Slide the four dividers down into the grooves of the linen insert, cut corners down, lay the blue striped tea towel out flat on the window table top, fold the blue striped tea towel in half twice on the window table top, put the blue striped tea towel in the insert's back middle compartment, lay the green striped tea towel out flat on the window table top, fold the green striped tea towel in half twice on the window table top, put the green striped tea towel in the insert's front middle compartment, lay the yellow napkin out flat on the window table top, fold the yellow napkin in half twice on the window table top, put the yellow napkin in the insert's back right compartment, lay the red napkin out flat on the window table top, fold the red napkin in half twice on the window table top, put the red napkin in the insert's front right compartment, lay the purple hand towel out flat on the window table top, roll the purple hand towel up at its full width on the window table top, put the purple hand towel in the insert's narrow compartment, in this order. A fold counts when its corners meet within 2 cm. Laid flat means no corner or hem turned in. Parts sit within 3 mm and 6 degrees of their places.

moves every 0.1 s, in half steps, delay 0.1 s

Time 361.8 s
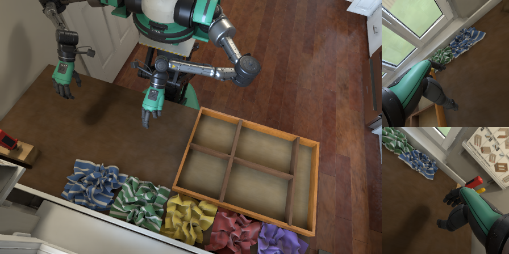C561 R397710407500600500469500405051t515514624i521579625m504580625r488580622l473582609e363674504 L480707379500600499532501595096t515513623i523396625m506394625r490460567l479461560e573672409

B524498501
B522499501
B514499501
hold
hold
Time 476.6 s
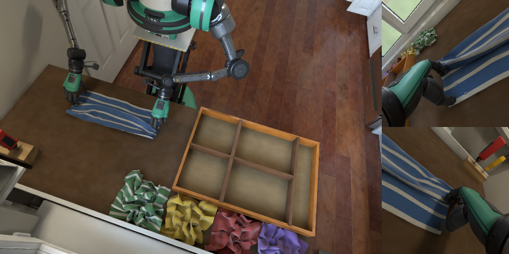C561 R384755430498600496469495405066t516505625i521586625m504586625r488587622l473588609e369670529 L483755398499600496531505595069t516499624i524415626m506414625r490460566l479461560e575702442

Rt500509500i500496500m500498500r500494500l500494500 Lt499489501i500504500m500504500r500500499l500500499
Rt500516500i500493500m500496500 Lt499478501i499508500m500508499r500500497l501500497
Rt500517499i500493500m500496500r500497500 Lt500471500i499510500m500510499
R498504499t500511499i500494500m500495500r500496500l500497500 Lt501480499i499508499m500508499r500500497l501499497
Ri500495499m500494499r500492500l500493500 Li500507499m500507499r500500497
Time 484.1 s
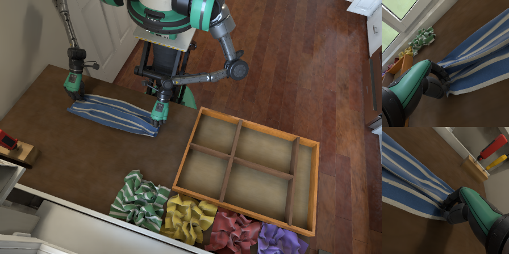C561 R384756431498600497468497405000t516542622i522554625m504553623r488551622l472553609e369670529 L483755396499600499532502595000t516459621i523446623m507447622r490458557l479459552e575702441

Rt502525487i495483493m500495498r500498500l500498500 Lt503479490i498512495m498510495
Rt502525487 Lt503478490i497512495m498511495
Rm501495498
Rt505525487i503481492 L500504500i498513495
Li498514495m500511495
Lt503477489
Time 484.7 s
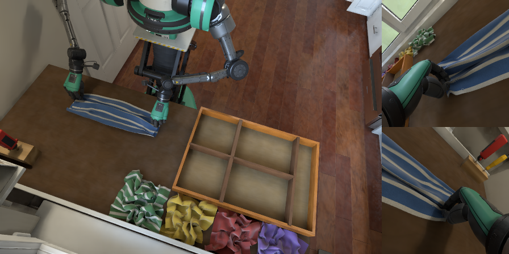C561 R384756431499600497469497405000t513543622i516554625m504551623r488549622l472551609e369669529 L483755396499600498532502595000t515458621i524447624m506448623r489457556l478458551e575702441

Rt506526487m501495498 Lt503476489m499512494
Li497514494
Rr500499500l500499500 Lt503475488
Lm496512494
hold
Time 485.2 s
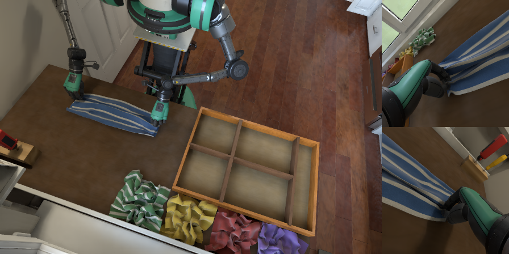C561 R384756431499600497469497405000t513542622i517554625m504551623r488548622l472550609e369669529 L483755396499600498532502595000t517459622i526448624m509449624r489457556l478458551e575702441

R499498502 L499498502
R499486502 L499486504t502474487i494514494m496513493
R500468500 L497468503501500498500
R502452499502500499500m500494498 L497450503i495515494
R502446499 L499444504501500498500
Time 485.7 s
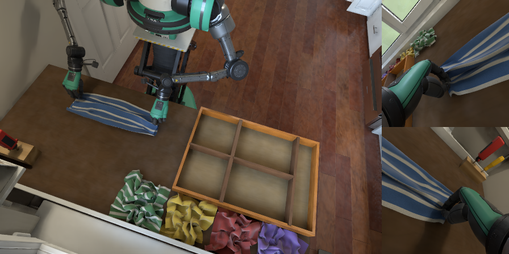C561 R384750432499600498468498405000t514542622i517554625m504551623r488548622l472550609e366663527 L482749397500600499532501595000t515459622i522447625m508450624r489457556l478458551e574702440

R503446497 L499446504t504473487i498516493
R505454497502498499500e478406454 L499454504502500499500m497512493
R502466499e485418458 L498464501i499517492
R499478502 L498476501m498513493
hold
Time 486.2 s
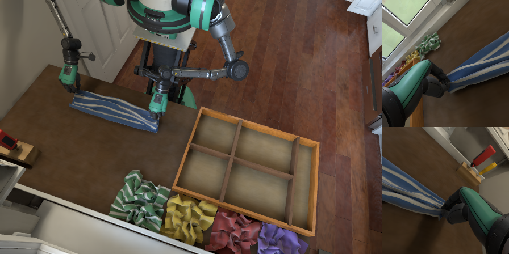C561 R385740431500600499469499405000t513542622i517554625m503551623r488548622l472550609e361645520 L482739398500600500532500595000t513459622i517446625m505450624r489457556l478458551e574700438

Lm500512493
hold
hold
hold
hold
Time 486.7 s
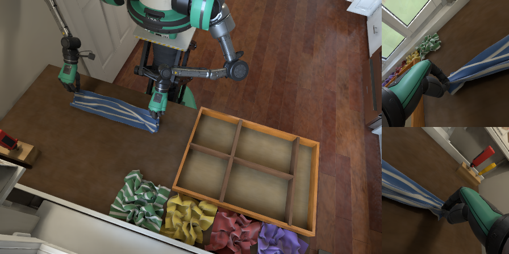C561 R385740431500600500469500405000t513542622i517554625m503551623r488548622l472550609e361642518 L482738398501600500532500595000t514459623i518447625m506450624r489457556l478458551e574700438

hold
R499486498 L501488498
R495472495 L499474496
R494456490 L496458491
R493444488 L495448488e487498473
R492434485 L496436486
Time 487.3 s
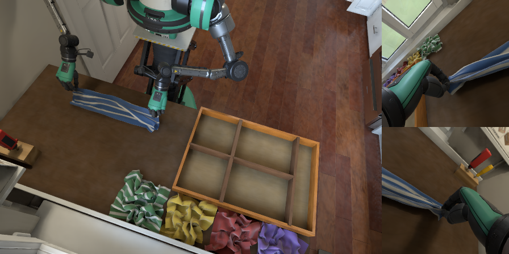C561 R384733430500600499469499405000t513542622i517554625m503551623r488548622l472550609e362630514 L481732397500600500532500595000t514459623i518447625m506450624r489457556l478458551e572700435

R490428483 L498428485
R493422481 L499422481
R491424479 L500424479
R491426474 L497428474
R490430468 L492430471
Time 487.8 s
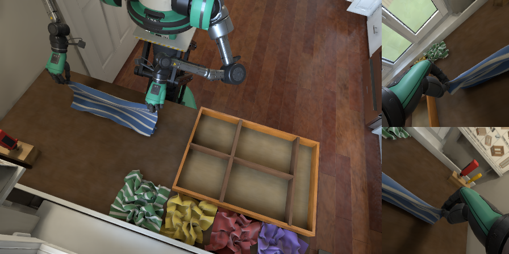C561 R382716426500600499469499405000t513542622i517554625m503551623r488548622l472550609e368613511 L481716393500600500532500595000t514459623i518447625m506450624r489457556l478458551e568698429

R488432461 L488432463
R487436457e536448475 L485432458
R486438453e523470484 L483434456
R485438450e509492492 L482436453
R481438449e494508498 L483440451
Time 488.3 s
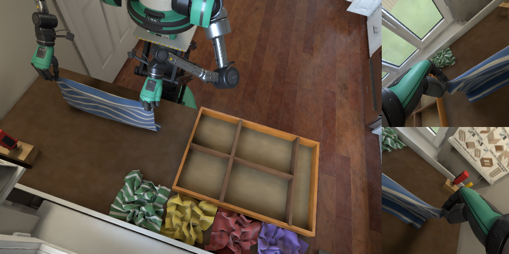C561 R379697414499600500469500405000t513542622i517554625m503551623r488548622l472550609e378597505 L477696382501600500532500595000t514459623i518447625m506450624r489457556l478458551e555693416

R481440451e481524503 L483442449
R481444449e481522493 L481446449
R480452446 L478452446
R478460440 L478460440
R477470433 L477472433
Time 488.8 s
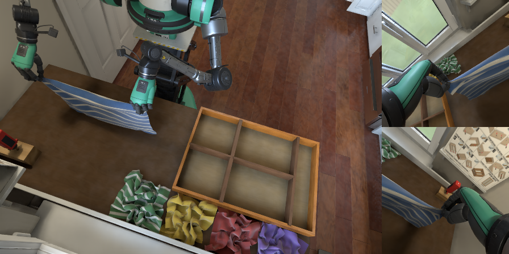C561 R374684402500600500469500405000t513542622i517554625m503551623r488548622l472550609e375601503 L473684370501600500532500595000t514459623i518447625m506450624r489457556l478458551e547686409

R477484429 L477484429
R477496429 L477494429
R480502438 L479500436
R484502448e496524455 L484504448
R488502461e495522467 L488504461
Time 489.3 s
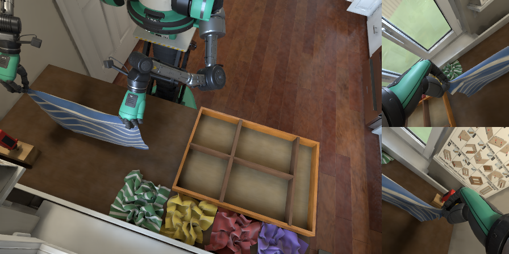C561 R368680385500600500469500405000t513542622i517554625m503551623r488548622l472550609e375604488 L467680352501600501532499595000t514459623i518447625m506450624r489457556l478458551e539679404

R491502474e498514477 L493502473
R496500486e501504488 L498500487
hold
hold
hold
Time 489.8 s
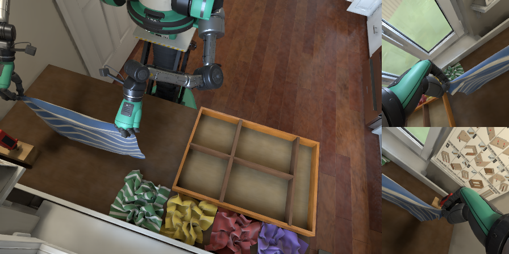C561 R366681378500600500469500405000t513542622i517554625m503551623r488548622l472550609e374607483 L465680346501600500532500595000t514459623i518447625m506450624r489457556l478458551e537677404

L500500500
hold
hold
R499498502
hold
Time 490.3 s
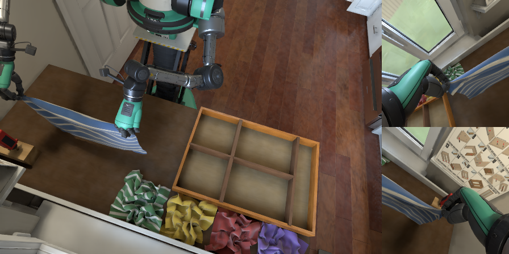C561 R366681378500600500469500405000t513542622i517554625m503551623r488548622l472550609e374607483 L465681346501600500532500595000t514459623i518447625m506450624r489457556l478458551e537677404

hold
hold
hold
hold
hold
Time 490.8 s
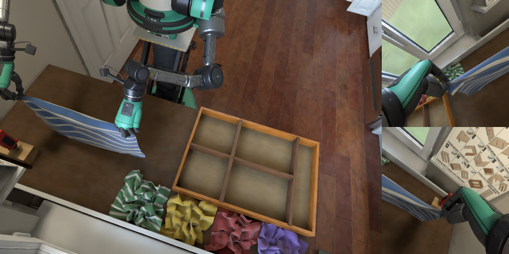C561 R366681378500600500469500405000t513542622i517554625m503551623r488548622l472550609e374607483 L465681346501600500532500595000t514459623i518447625m506450624r489457556l478458551e537677404

hold
hold
hold
hold
hold
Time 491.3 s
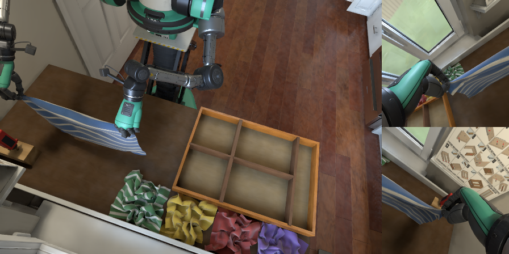C561 R366681378500600500469500405000t513542622i517554625m503551623r488548622l472550609e374607483 L465681346501600500532500595000t514459623i518447625m506450624r489457556l478458551e537677404

hold
hold
hold
hold
hold
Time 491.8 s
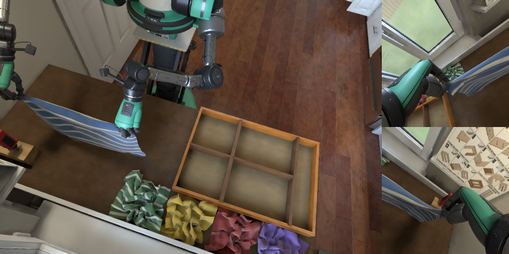C561 R366681378500600500469500405000t513542622i517554625m503551623r488548622l472550609e374607483 L465681346501600500532500595000t514459623i518447625m506450624r489457556l478458551e537677404

R504510507 L503510505
R507522512 L505520512
R509534519e491510510 L507534519
R511542526e485518517 L509540526e526522511
R514550537e484516520 L511548534
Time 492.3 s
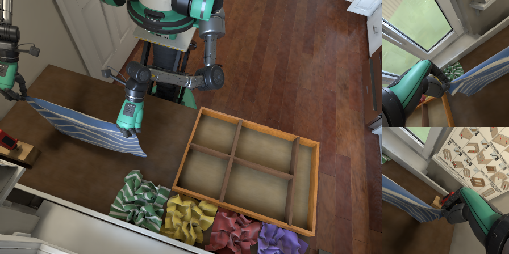C561 R368686381500600500469500405000t513542622i517554625m503551623r488548622l472550609e372609485 L466686349500600500532500595000t514459623i518447625m506450624r489457556l478458551e540681406

R515550544 L515548542
R518550547 L515550548
R519552549 L517548551
R519552551 L519550551
R516552552 L519552551
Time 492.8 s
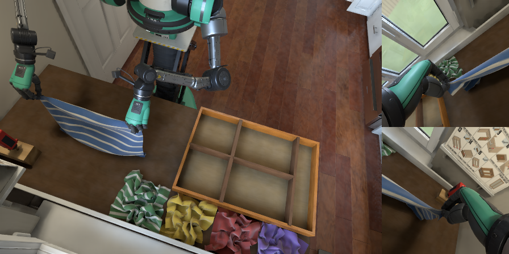C561 R372700393500600499469499405000t513542622i517554625m503551623r488548622l472550609e370611492 L470698360500600499532501595000t514459623i518447625m506450624r489457556l478458551e550690413

R516552552 L519552551
R518552553 L519552551
R521552552 L517554551
R521552552 L517554551
R518554553 L517552551
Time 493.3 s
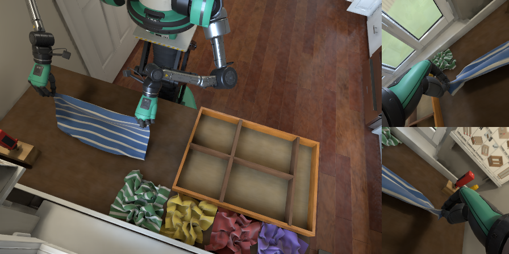C561 R376712405500600499469499405000t513542622i517554625m503551623r488548622l472550609e365617498 L474711372500600499532500595000t514459623i518447625m506450624r489457556l478458551e558695420

R517552551 L514548552
R517552551 L514550552
R517550549 L517550551
R517550549e494546536 L519552551
R517550551 L518552553e535504531
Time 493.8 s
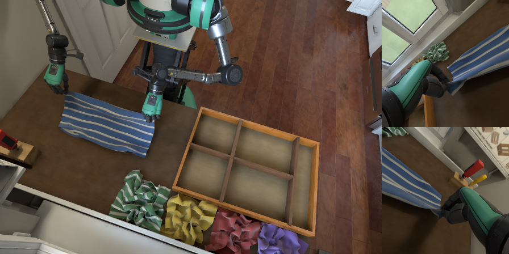C561 R381725418500600499469499405000t513542622i517554625m503551623r488548622l472550609e361631509 L478724385500600500532500595000t514459623i518447625m506450624r489457556l478458551e566700429

R516552552 L517552551
R516550552 L515550550
R518554555 L516554552
R516552552 L516552552
R518550553 L519552551
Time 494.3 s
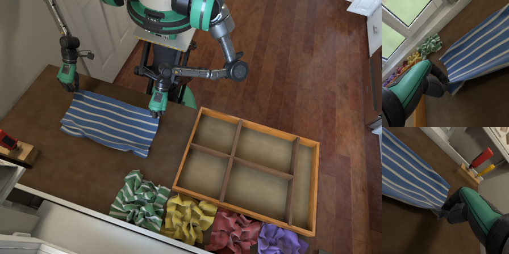C561 R385739431500600499469499405000t513542622i517554625m503551624r488548622l472550609e361641517 L483738399500600500532500595000t514459623i518447625m506450624r489457556l478458551e574701438

R521548552 L517550551
R518544545 L516542546
R514538537 L512536539
R508526529502502501500 L511526528
R505516520 L509520519
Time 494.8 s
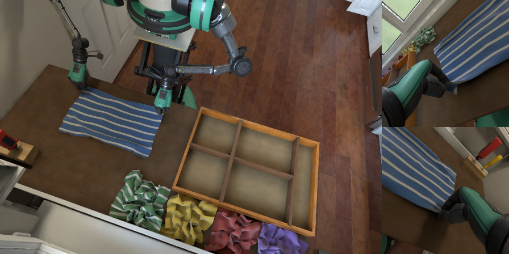C561 R390751443500600499469499405000t513542622i517554625m503551624r488548622l472550609e362646521 L487750411500600500532500595000t514459623i518447625m506450624r489457556l478458551e580701446

R504508509 L504510509
L501504504
hold
hold
hold
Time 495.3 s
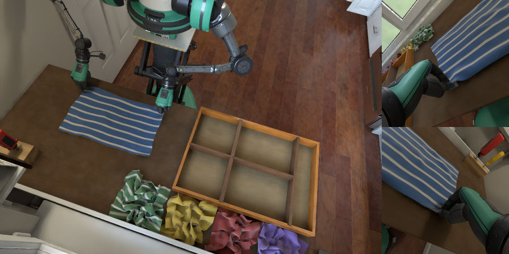C561 R390753446500600500468500405000t513542622i517554625m503551624r488548622l472550609e362647521 L488752413501600500532500595000t514459623i518447625m506450624r489457556l478458551e581701448

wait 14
Rt505522490i502485494m501498499r499503501l499503501 Lt504477490i502515494m499508495r500500501l500500501
Rt503500499i503503499m501513502r499515502l496514503 Lt502499499i504500499m500490500r500500503l501502502
Rt501473503i503522501m500528503r498534502l499528502 Lt501526502i503477501m501471502r501504506l501501504
Rt501463502i502526500m500531501r499531500l502528500 Lt500535502i503468500m500469501r501504506l501502504
Rt500468501i501522501r502518498l502523497 Lt500531501r500501506l500501503
Rt500485499i501515499m500511499r502509498l501513497 Lt500514499i502486498m500487499
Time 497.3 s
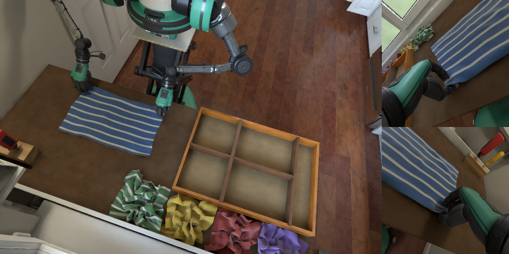C561 R390753446499600500468500405039t515520625i520573626m504577626r486578624l471576612e362647521 L488752413501600500532500595039t515480625i522426627m507425626r490460562l479460555e581701448

Rt500496500r501506499l501507498 Li501496499m500494500r500500502l500500502
Lr500500501
Ri500501500 Lm500499500r500500501l500500502
Rt500501500
Ll500500501
hold
R499500504 L501500502l501500501
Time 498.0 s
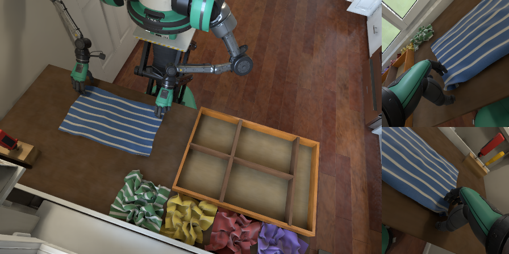C561 R390753446499600500468500405066t515507625i521587625m504587625r487588622l473590609e362647521 L488752413501600500532500595066t515494624i524413625m506413625r490460566l478460559e581701448

R497500510 L502502509
R497494512 L501496511
R497484512 L502486509
R498476506 L501478504
R499474504 L501474502e501494490
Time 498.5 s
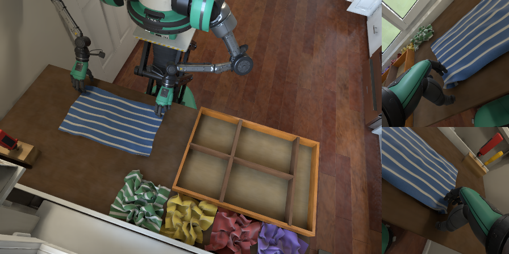C561 R390752448500600500468500405066t515507625i521587625m504587625r487588622l473590609e361642519 L488751415500600500532500595066t515494624i524413625m506413625r490460566l479460559e581701449

R501474502e500458477 L499472502
R500474500 L499472502
R500476500 L500476500
R500482500 L500482500
R500488500 L500488500
